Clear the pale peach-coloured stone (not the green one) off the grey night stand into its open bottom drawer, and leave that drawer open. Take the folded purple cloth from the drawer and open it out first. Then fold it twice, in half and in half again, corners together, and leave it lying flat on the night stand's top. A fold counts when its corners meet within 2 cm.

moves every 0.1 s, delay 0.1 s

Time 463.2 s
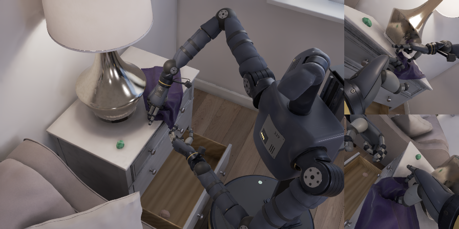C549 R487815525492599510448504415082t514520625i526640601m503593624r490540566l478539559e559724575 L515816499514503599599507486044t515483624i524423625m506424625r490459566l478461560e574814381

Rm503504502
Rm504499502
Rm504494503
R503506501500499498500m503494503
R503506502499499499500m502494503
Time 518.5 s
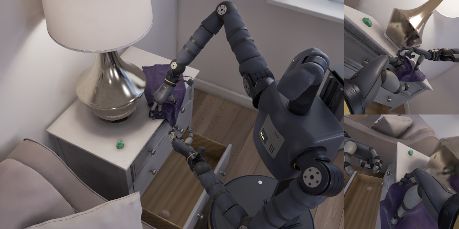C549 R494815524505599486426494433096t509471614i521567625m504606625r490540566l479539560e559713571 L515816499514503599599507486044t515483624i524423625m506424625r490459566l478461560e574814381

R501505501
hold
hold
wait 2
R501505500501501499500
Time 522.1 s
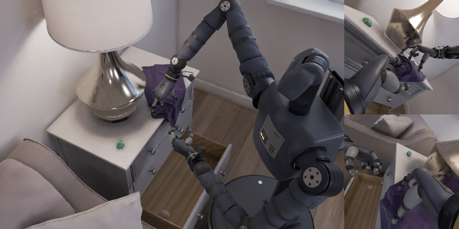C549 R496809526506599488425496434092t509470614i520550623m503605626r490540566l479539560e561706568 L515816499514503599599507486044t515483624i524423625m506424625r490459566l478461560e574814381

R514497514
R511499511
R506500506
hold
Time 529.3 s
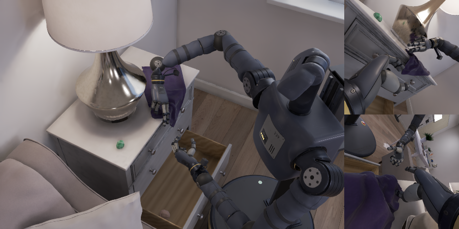C549 R486814521468591476544492410085t519537625i525631610m504642612r490540566l479539560e559754578 L518828494514503599599507486044t515483624i524423625m506424625r490459566l478461560e576814377

R504506495t509501500
R504506494t510505499
R504506494t510510497
R505506493t510516494
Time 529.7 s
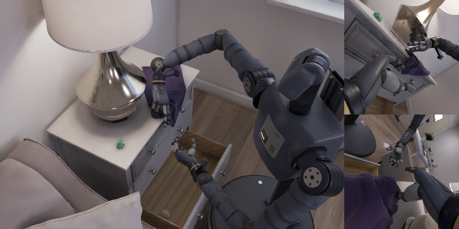C549 R486814520467591476543492410090t520532627i525631610m504642612r490540566l479539560e559752578 L519828494514503599599507486044t515483624i524423625m506424625r490459566l478461560e576814377

R505505493t509516493
R504504494t507512494
R503503494t502501498
R503502494t497494501
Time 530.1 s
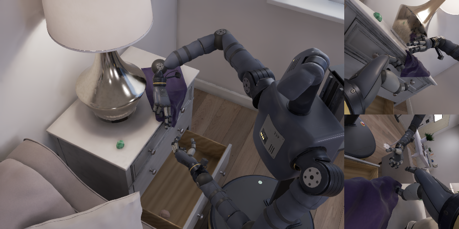C549 R488814517468592476544492410073t528549620i525631610m504642612r490540566l479539560e559752578 L518828494514503599599507486044t515483624i524423625m506424625r490459566l478461560e576814377

R503502494t493486504
R502503496t490480506
R501504499t490477506
R500504500t492480505
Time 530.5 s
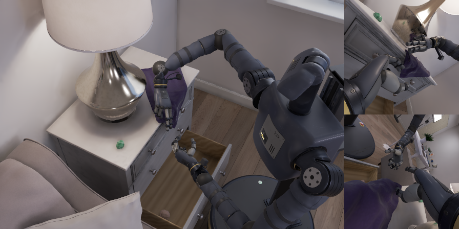C549 R489815515468592475544491410080t522541621i525631610m504642612r490540566l479539560e559752578 L519828494514503599599507486044t515483624i524423625m506424625r490459566l478461560e576814377

Rt497488504
Rt502497503
Rt505503502
Rt508508500
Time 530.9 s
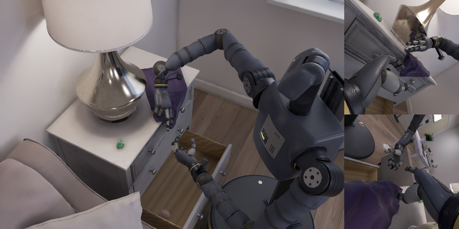C549 R489814515468592476544491410090t514532626i525631610m504642612r490540566l479539560e559752578 L519828494514503599599507486044t515483624i524423625m506424625r490459566l478461560e576814377

Rt510512498
Rt511513496
Rt511504498
Rt509494499
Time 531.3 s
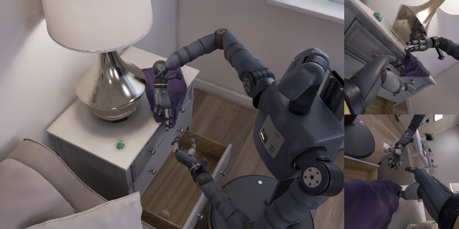C549 R489814515467591476543492410082t517540626i525631610m504642612r490540566l479539560e559752578 L518828494514503599599507486044t515483624i524423625m506424625r490459566l478461560e576814377

Rt507486500
Rt507486500
Rt506486501
Rt506490502
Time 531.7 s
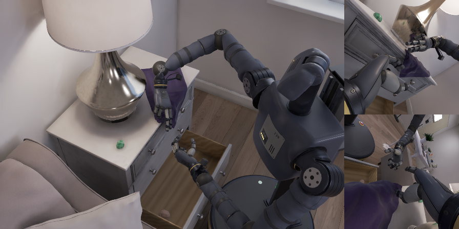C549 R489814514468591475544491410084t520537623i525631610m504642612r490540566l479539560e559752578 L518828493514503599599507486044t515483624i524423625m506424625r490459566l478461560e576814377

Rt507499502
hold
hold
Rt506497501
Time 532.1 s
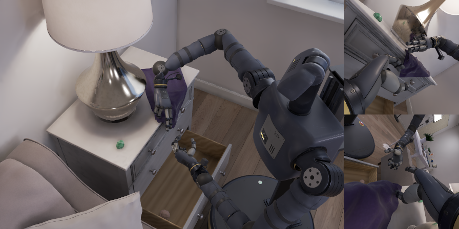C549 R489814515468591475544491410084t521537623i525631610m504642612r490540566l479539560e559752578 L518828494514503599599507486044t515483624i524423625m506424625r490459566l478461560e576814377

hold
R502506501500499500500
R503505500502496501500
R505505499503493501500
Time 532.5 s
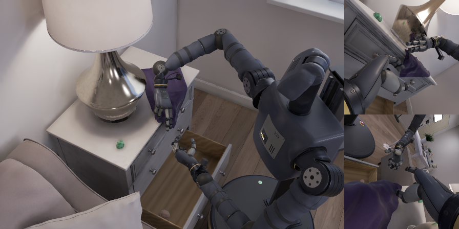C549 R489814515467591475545492411083t520538623i525631610m504642612r490540566l479539560e559752578 L518828494514503599599507486044t515483624i524423625m506424625r490459566l478461560e576814377

R506505499502492501500
R506505499502492501500
R506505499503493501500
R506505499503493501500
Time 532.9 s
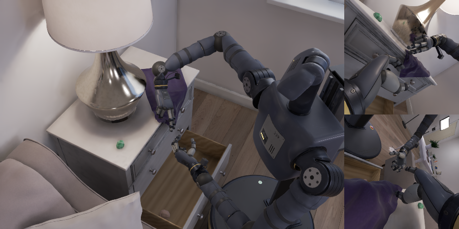C549 R491814514467591475555497416087t520534624i525631610m504642612r490540566l479539560e559755577 L518828494514503599599507486044t515483624i524423625m506424625r490459566l478461560e576814377

R506505499503492501500
R506504499503492501500
R506504499503492501500
R505504499502493501500
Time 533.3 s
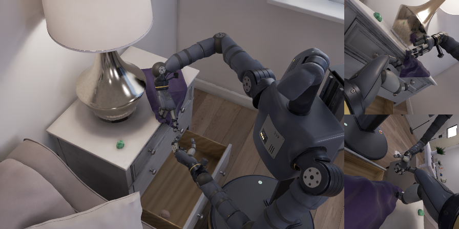C549 R492814513467591476564503423090t520532625i525631610m504642612r490540566l479539560e558757577 L518828494514503599599507486044t515483624i524423625m506424625r490459566l478461560e576814377

hold
hold
R502504500
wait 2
R502505500502500501500 L493500493
